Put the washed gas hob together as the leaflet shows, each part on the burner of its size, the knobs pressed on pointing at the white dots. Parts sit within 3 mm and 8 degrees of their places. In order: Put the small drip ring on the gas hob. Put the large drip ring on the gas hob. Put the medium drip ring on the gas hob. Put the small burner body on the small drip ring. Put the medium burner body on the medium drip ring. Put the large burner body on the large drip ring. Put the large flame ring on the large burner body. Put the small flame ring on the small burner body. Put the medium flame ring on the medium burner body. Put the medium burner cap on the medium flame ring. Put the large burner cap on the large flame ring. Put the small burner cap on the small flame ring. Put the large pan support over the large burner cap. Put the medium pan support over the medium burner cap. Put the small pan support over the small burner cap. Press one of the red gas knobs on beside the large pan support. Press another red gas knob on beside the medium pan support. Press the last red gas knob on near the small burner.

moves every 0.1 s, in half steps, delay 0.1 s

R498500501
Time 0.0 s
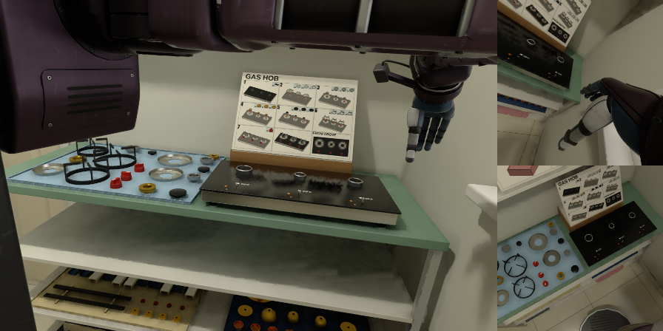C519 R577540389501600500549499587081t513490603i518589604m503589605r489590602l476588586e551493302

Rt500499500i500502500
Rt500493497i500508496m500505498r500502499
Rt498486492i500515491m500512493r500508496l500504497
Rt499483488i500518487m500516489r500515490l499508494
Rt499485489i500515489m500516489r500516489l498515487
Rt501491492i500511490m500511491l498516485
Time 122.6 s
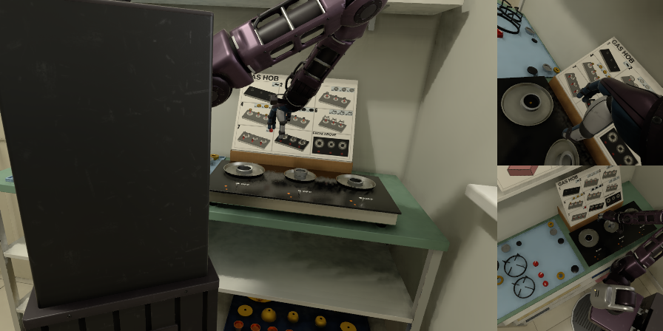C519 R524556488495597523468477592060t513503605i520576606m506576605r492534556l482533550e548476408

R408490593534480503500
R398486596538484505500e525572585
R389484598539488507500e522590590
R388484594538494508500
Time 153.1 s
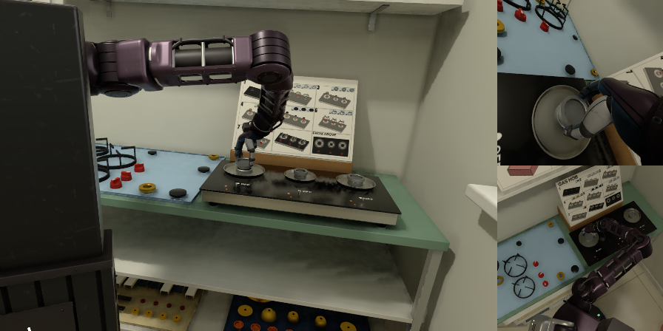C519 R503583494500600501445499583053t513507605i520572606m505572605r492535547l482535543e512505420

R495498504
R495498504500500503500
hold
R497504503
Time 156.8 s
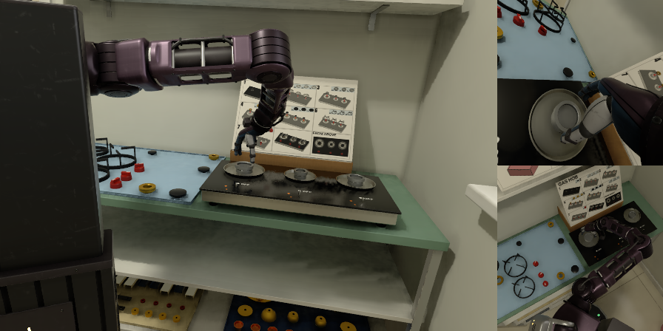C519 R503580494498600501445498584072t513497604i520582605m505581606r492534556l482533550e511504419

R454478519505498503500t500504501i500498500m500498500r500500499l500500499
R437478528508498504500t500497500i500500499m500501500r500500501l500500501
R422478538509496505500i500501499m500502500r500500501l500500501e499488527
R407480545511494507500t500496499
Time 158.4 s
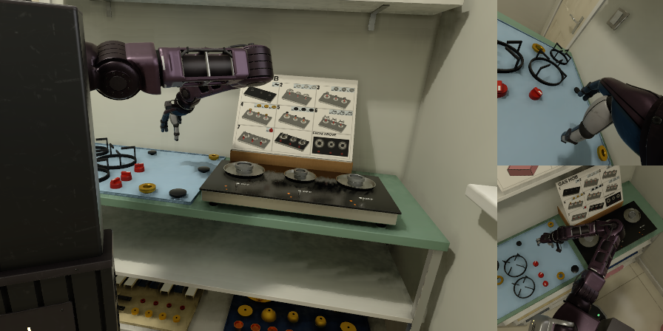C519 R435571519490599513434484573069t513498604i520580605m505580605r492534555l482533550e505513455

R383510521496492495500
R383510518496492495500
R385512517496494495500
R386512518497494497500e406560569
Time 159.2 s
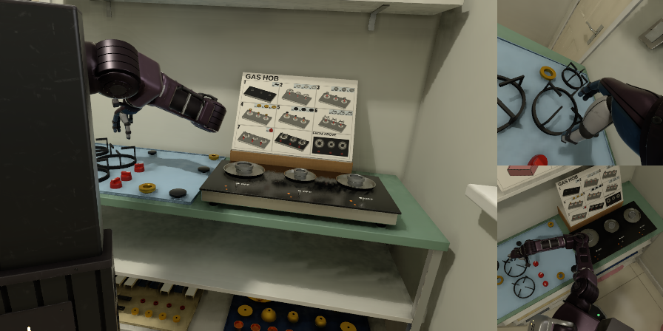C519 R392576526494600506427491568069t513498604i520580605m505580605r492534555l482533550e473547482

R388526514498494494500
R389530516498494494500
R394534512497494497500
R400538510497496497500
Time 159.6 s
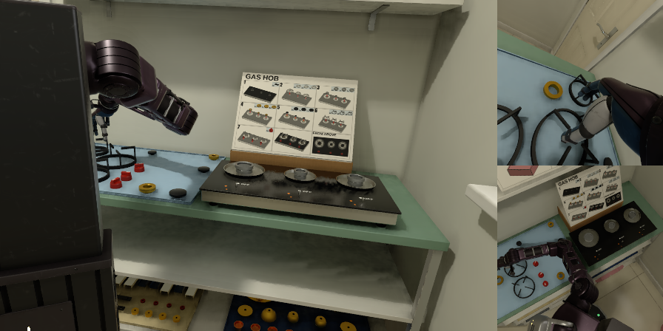C519 R370581529498600503424496565069t513498604i520580605m505580605r492534555l482533550e451552489

R417544509497496497500
R434550507
R457554504
R474552500
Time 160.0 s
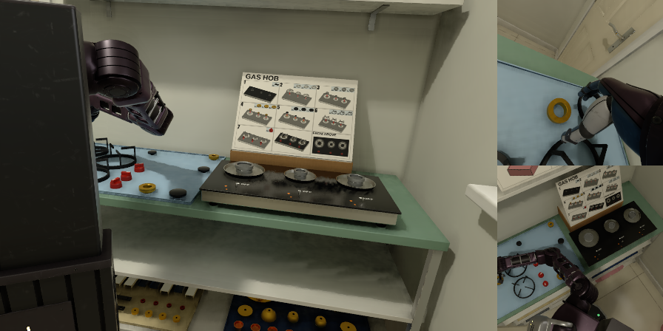C519 R353589531500600501422500563069t513498604i520580605m505580605r492534555l482533550e434554490

R489544499
R494532499
R499518498
hold
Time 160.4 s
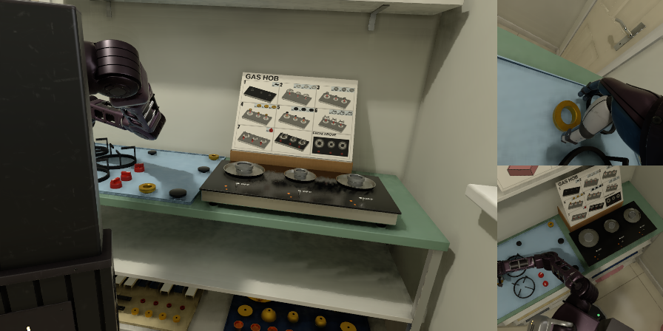C519 R350597532500600501422499563069t513498604i520580605m505580605r492534555l482533550e430557488

hold
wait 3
R500498497
R501498494e503492503
hold
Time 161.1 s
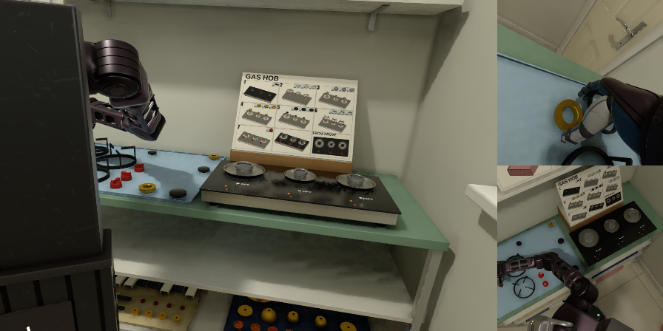C519 R350598532500600501422499563069t513498604i520580605m505580605r492534555l482533550e430557487

hold
R499500498
hold
R499502498
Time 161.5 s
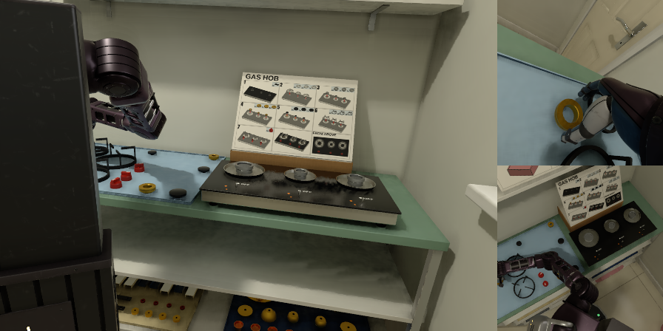C519 R350598531500600501422499563069t513498604i520580605m505580605r492534555l482533550e431556488

R497508497
R499514496500498497500
R499518496
R499518496
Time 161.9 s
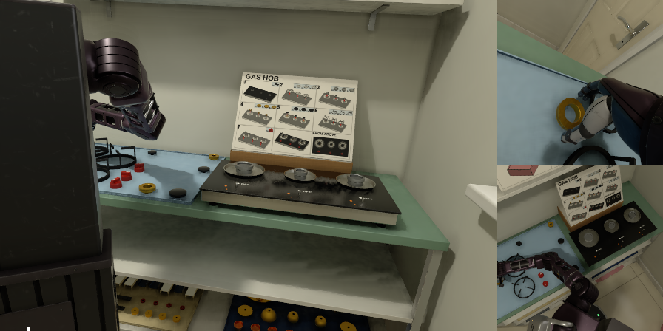C519 R350600531500600501422500562069t513498604i520580605m505580605r492534555l482533550e430557487

R499516496
R499510496
hold
R499500498
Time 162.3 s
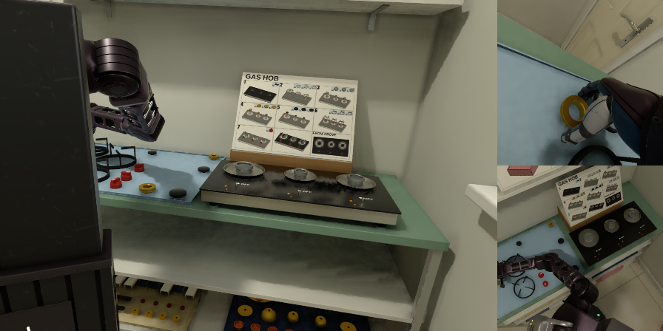C519 R350603531501600501422500562069t513498604i520580605m505580605r492534555l482533550e430558487

Rt500505500i500494500m500495500
Rt500506500
Ri500494500m500495500
Rt500505500i500494500m500495500
Rt500505500i500494500m500495500
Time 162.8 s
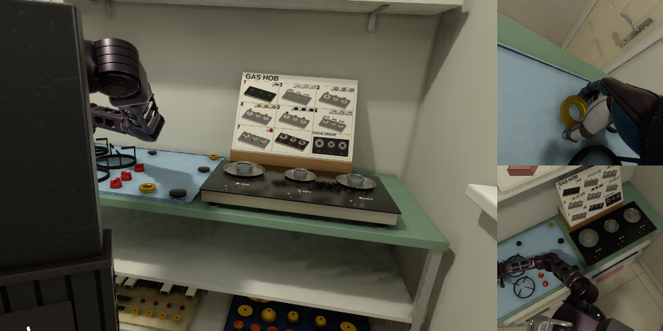C519 R350603531501600501422500562059t513503604i520574605m505576605r492534555l482533550e430558487

Rt500505500i500499500m500495500
Rt500501500m500495500
Rt500503500i500497500m500499499
Rt500509500i499494500m500497499r500500498l500500498
Rt501516499i499492500m500494499
Rt501517499i499492500m500493499r500500497l501500498
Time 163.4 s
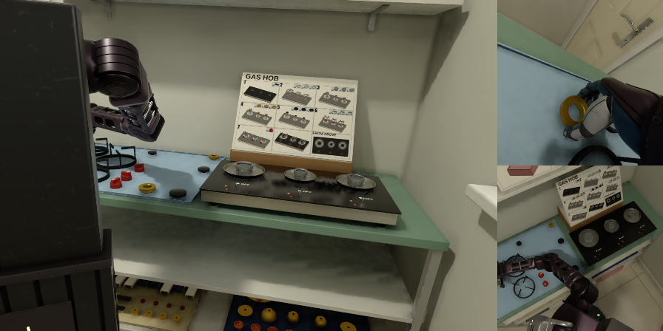C519 R350603531501600501422500562053t513506604i520572605m505572605r492534555l482533549e430558487

Rt501517499i499491500m500492499l501500498
R499494498r500500498
R500482497r500500498l500500498
R500466497r500500498l500500498
R503446497
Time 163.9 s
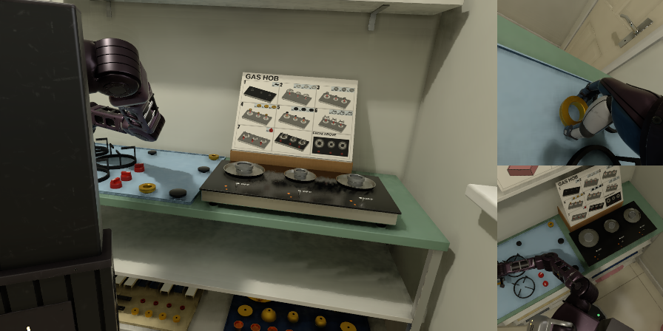C519 R350601531501600501422500562052t513507605i520571605m505571605r492534551l482533547e430557487

R513430497t500517498r500500498l500500498
R526414494501502502500
R546414491503502503500
R570420487503504503500r500501498l500501499
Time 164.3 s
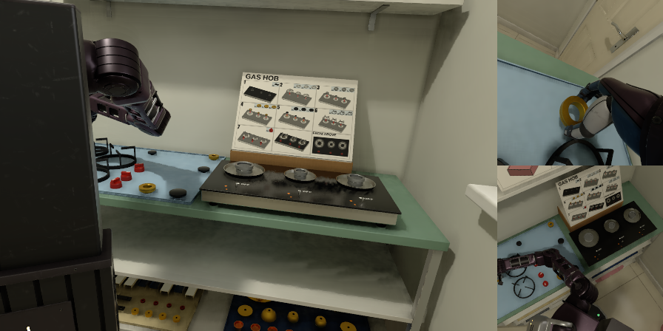C519 R354588531500600502422499563052t512507604i520571605m505571605r492534549l482533544e434554489

R594434485504504505500e602472505
R607452482504506505500e617466498
R611464481504506505500
R614472479504506505500
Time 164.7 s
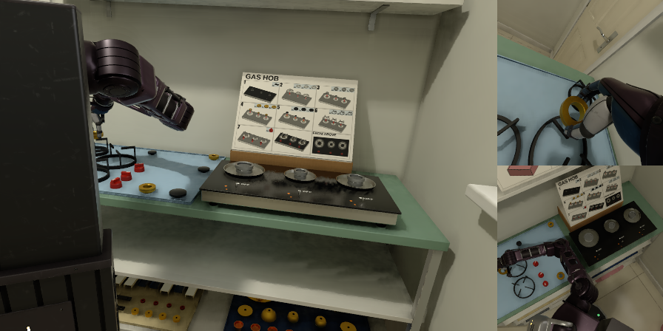C519 R371577528497600505424494565052t512507604i520571605m505571605r492534548l482534544e451549490

R616478480504506505500i500491499r499501499l500501499
R617484482504506505500
R619486481504506505500
R619488478504506505500
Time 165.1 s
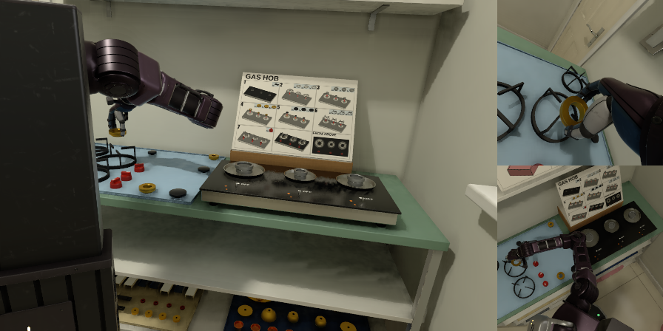C519 R393573525494599508427490568051t512507604i521571605m505571605r491535547l482535543e473544483

R619490478504506505500
R616492478504508505500
R616492478504508502500
R613494475504508502500
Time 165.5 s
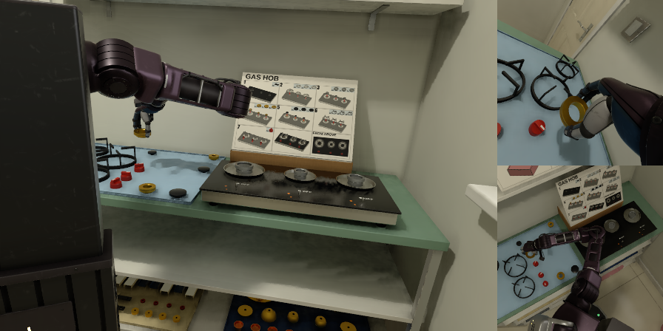C519 R416572522491599512431485571051t512507604i521571605m505571605r491535547l482535543e494533469

R615496473504508502500
R612500473503508503500t502516499r500501500
R612502473501508502500e524392431
R614504469498508501500
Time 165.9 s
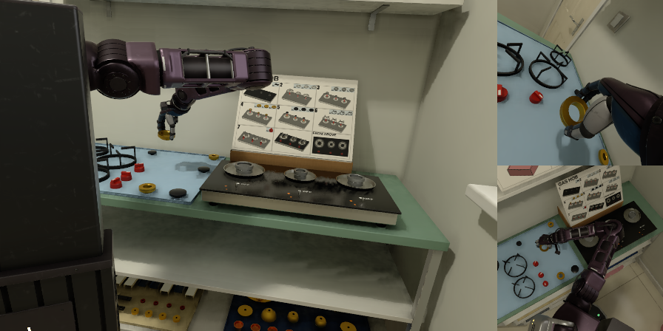C519 R438571517490598515435482574051t512507604i521571605m505571605r491536547l482535543e505512454

R607502470498508501500
R594502473499508498500e499434457
R578500478500506497500
R576500476499506498500
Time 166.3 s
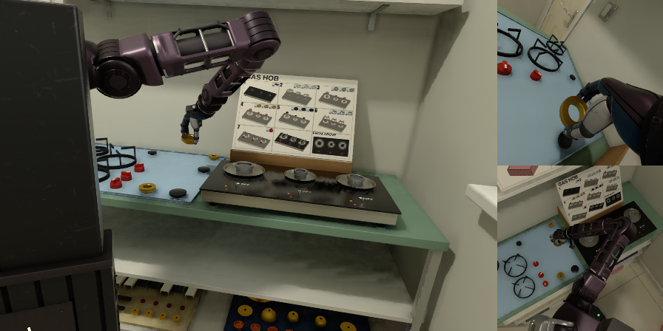C519 R458572512490598515439483577051t513507605i521571605m505571605r491536547l482535543e506494444

R584502470496506498500
R593504463493506495500
R597508457492506494500
R597512454489506493500
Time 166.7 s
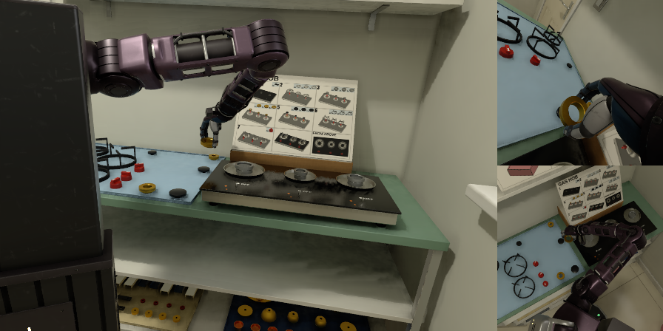C519 R475573506493599512442486580051t513507605i521571605m505571605r491536547l482535543e510499430

R593516455489504493500
R582516459489504493500
R570518466489504493500
R558518470492504494500
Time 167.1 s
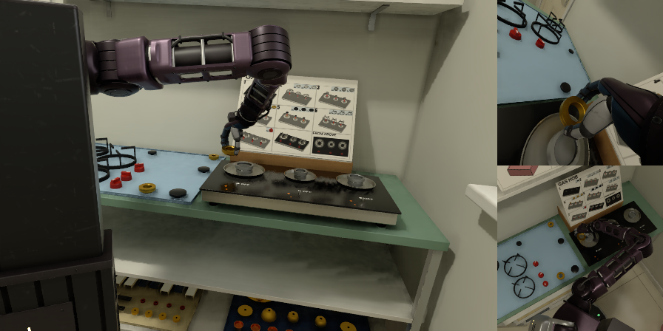C519 R493576497497600506444493583051t513507605i521571605m505571605r491536547l482535543e511502420

R544522477493502495500
R533524483495502497500
R518522490
R509516495
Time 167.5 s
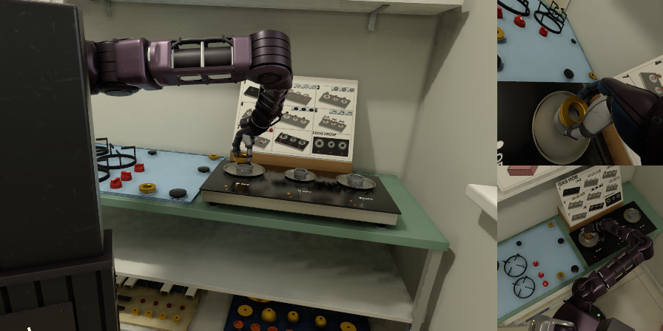C519 R502581493499600502445498584051t513507605i521571605m505571605r491536547l482535543e511505417

R502508499
hold
hold
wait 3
R497498503
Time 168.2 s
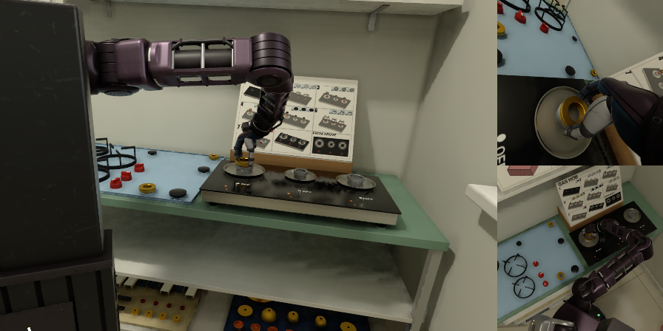C519 R503583493499600502445498584051t513507605i521571605m505571605r491536547l482535543e512506417

R495498504
hold
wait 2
R497496503499500498500
R497496505496500498500
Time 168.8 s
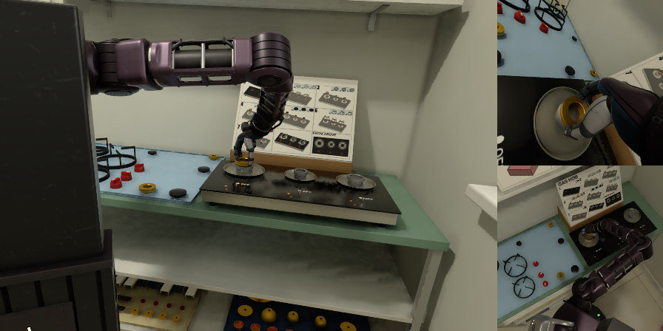C519 R502583493499600502445498584051t513507605i521571605m505571605r491536547l482535543e512506418

R498496507
hold
R498496504
hold
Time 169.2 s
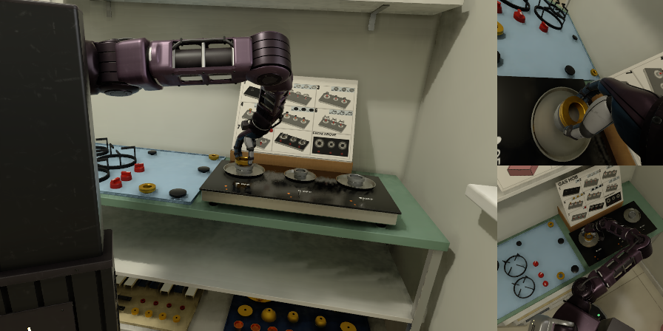C519 R502583494500600500445500584051t513507605i521571605m505571605r491536547l482535543e512505419

hold
R497498500
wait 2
R499500498
hold
R499500498i498492499m500493499
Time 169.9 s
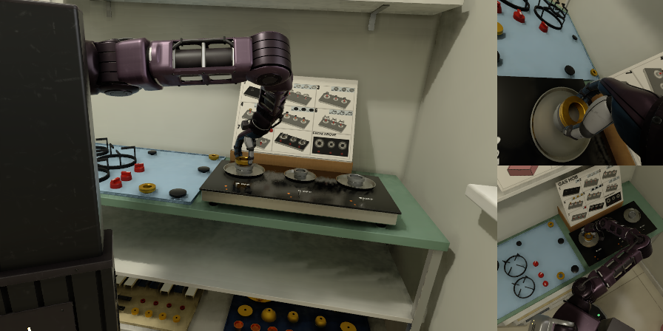C519 R502583494500600500445500584051t513507605i521571605m505571605r491536547l482535543e512505420

R497502500
R497506500
R497508500
R499508498
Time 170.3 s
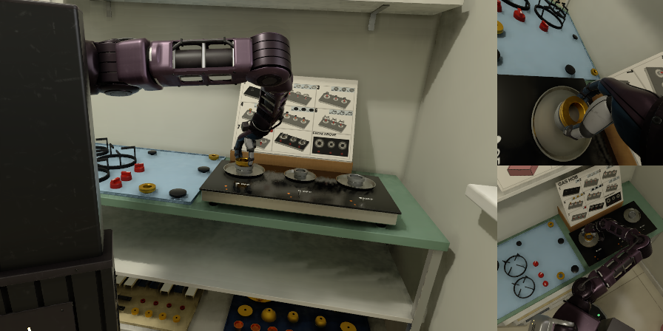C519 R503584494500600500445500584051t513507605i520571605m505571605r491536547l482535543e512506420

hold
R497502500502500499500
hold
hold
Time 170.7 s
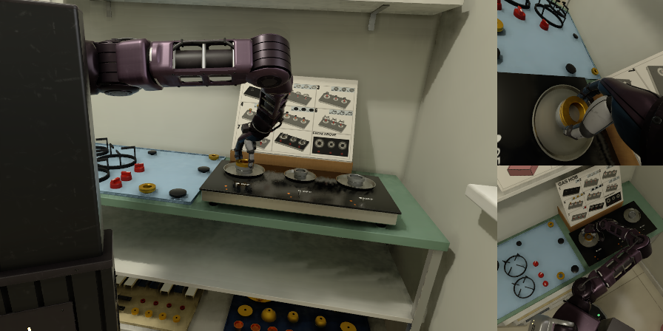C519 R503585494500600500445500584051t513507605i520571605m505571605r491536547l482535543e512506420

hold
Rt500508500i499496500m500496500
Rt500501500i500500501m500499500
Rt500498500i500502500m500502500
Rt500496500i500504500m500504500
Rt500493500i500508500m500508500r500500501l500500501
Rr500497503l501498502
Rt500497500i500504500m500504500r500498505l500498504
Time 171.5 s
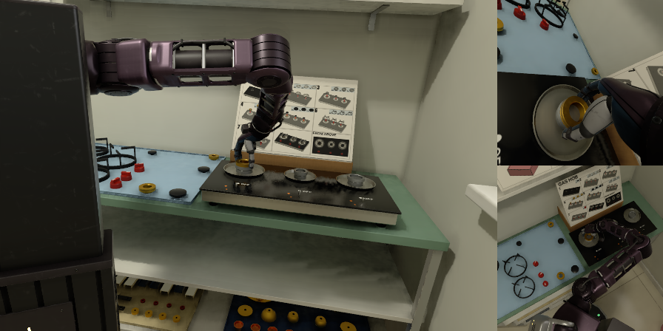C519 R503585494500600501445500584064t513501605i520578605m505577605r491536547l482535543e512506420

Rr500499503l500499503
Ri500499500r500500502l500500502
Rr500500502l500501503
R498494501
R498490501r500500502l500500501
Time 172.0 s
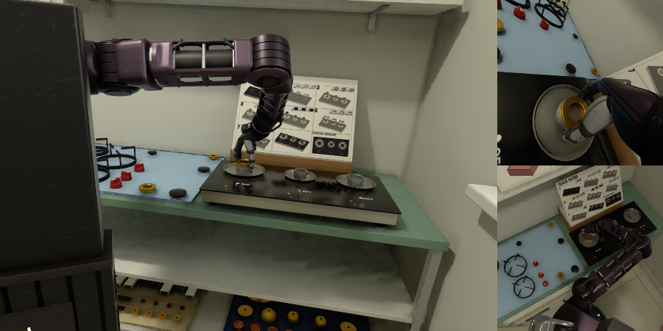C519 R503585494500600501445500584067t513499605i520579605m505579605r491534552l482533547e512506420

R497484500r500500502l500500501
R497480500r500500502l501499501
R497478500r500500502
R496476501
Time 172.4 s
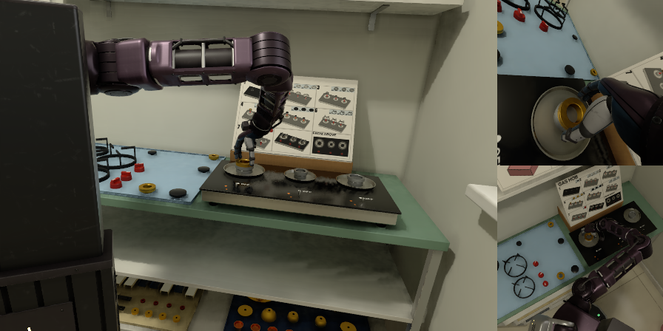C519 R503582494501600501445500584067t513499605i520579605m505579605r491534554l482534549e512505419

R496480501
hold
hold
hold
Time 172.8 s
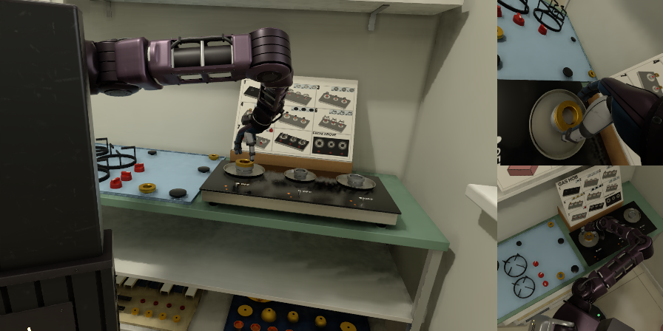C519 R503579494501600501445500584067t513499605i520579605m505579605r492534556l482533550e511504418

R487494506
R472488513501500502500
R454484519507502505500t500505501i500497501m500497500r500500499
R440482528511502507500t500500499i500499500m501500500r501500500
